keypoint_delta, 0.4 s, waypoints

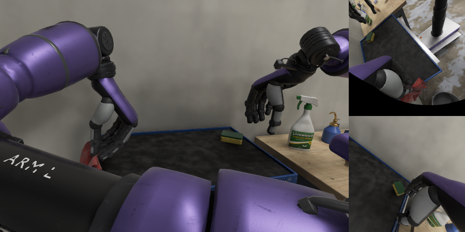R 360 296 847, 0 100 0, -29 0 96, 90, tips 26 24 218, 37 140 219, 7 140 219, -22 141 213, -48 145 191. L -222 356 663, -43 89 -14, -85 -45 -27, 0, tips 26 -71 217, 37 -95 220, 7 -89 219, -22 -88 212, -49 -92 191. Camera 431, 2 32 95, 100 -5 0

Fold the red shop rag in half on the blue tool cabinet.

R499500500499500504502500495t500500500i500500500m500500500r500500500l500501500 L533507509537520513539513514t502476491i499514494m501507496r500500500
